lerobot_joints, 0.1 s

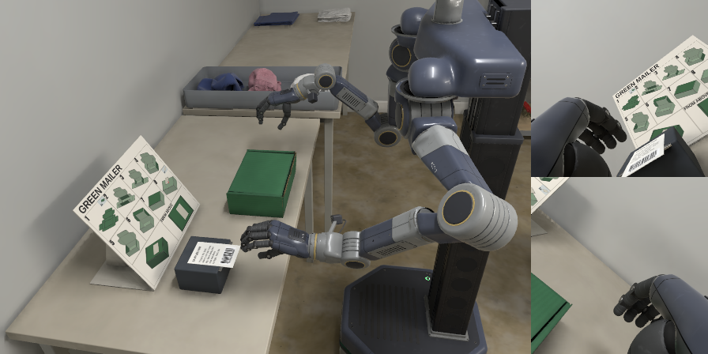R joints 37 16 -42 120 9 -72 4, 514 -172 152, 37 4 -93, 92 12 37, 52, tips 15 13 124, 21 80 126, 4 81 125, -13 81 121, -28 83 109. L joints 100 79 -144 106 -89 -52 156, 442 379 107, 81 1 -59, -59 -2 -81, 42, tips 15 -19 124, 21 -75 125, 4 -75 125, -12 -76 122, -27 -78 109. Torso joints 543. Base. Camera 205 1098 812, 22 -80 -56, -97 -21 -8
{"right_j1.pos": 37.4, "right_j2.pos": 16.2, "right_j3.pos": -41.9, "right_j4.pos": 119.7, "right_j5.pos": 9.2, "right_j6.pos": -72.3, "right_j7.pos": 3.9, "right_grip.pos": 54, "right_thumb_x.pos": 15.0, "right_thumb_y.pos": 13.3, "right_thumb_z.pos": 124.5, "right_index_x.pos": 20.8, "right_index_y.pos": 80.1, "right_index_z.pos": 125.5, "right_middle_x.pos": 4.0, "right_middle_y.pos": 80.6, "right_middle_z.pos": 125.0, "right_ring_x.pos": -12.9, "right_ring_y.pos": 81.4, "right_ring_z.pos": 121.4, "right_little_x.pos": -27.7, "right_little_y.pos": 83.2, "right_little_z.pos": 109.2, "left_j1.pos": 99.8, "left_j2.pos": 79.0, "left_j3.pos": -143.6, "left_j4.pos": 105.8, "left_j5.pos": -88.9, "left_j6.pos": -52.3, "left_j7.pos": 156.1, "left_grip.pos": 43, "left_thumb_x.pos": 14.9, "left_thumb_y.pos": -18.7, "left_thumb_z.pos": 124.4, "left_index_x.pos": 21.0, "left_index_y.pos": -75.1, "left_index_z.pos": 125.4, "left_middle_x.pos": 4.0, "left_middle_y.pos": -75.4, "left_middle_z.pos": 125.4, "left_ring_x.pos": -12.2, "left_ring_y.pos": -75.9, "left_ring_z.pos": 121.6, "left_little_x.pos": -27.5, "left_little_y.pos": -77.8, "left_little_z.pos": 109.3, "t1.pos": 542.6, "forward.pos": 0.0, "left.pos": 0.0, "turn_left.pos": 0.0}

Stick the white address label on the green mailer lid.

{"right_j1.pos": 37.4, "right_j2.pos": 16.0, "right_j3.pos": -41.9, "right_j4.pos": 119.8, "right_j5.pos": 9.2, "right_j6.pos": -72.3, "right_j7.pos": 3.8, "right_grip.pos": 54, "right_thumb_x.pos": 14.9, "right_thumb_y.pos": 13.7, "right_thumb_z.pos": 124.3, "right_index_x.pos": 20.7, "right_index_y.pos": 79.8, "right_index_z.pos": 125.6, "right_middle_x.pos": 4.0, "right_middle_y.pos": 80.7, "right_middle_z.pos": 125.0, "right_ring_x.pos": -12.9, "right_ring_y.pos": 81.2, "right_ring_z.pos": 121.4, "right_little_x.pos": -27.8, "right_little_y.pos": 83.1, "right_little_z.pos": 109.2, "left_j1.pos": 95.2, "left_j2.pos": 74.8, "left_j3.pos": -141.3, "left_j4.pos": 99.8, "left_j5.pos": -87.5, "left_j6.pos": -51.2, "left_j7.pos": 156.0, "left_grip.pos": 44, "left_thumb_x.pos": 15.0, "left_thumb_y.pos": -18.1, "left_thumb_z.pos": 124.5, "left_index_x.pos": 21.0, "left_index_y.pos": -75.4, "left_index_z.pos": 125.4, "left_middle_x.pos": 4.0, "left_middle_y.pos": -75.4, "left_middle_z.pos": 125.4, "left_ring_x.pos": -12.2, "left_ring_y.pos": -75.2, "left_ring_z.pos": 121.6, "left_little_x.pos": -27.5, "left_little_y.pos": -78.3, "left_little_z.pos": 109.4, "t1.pos": 542.7, "forward.pos": 0.2, "left.pos": 0.0, "turn_left.pos": 0.0}
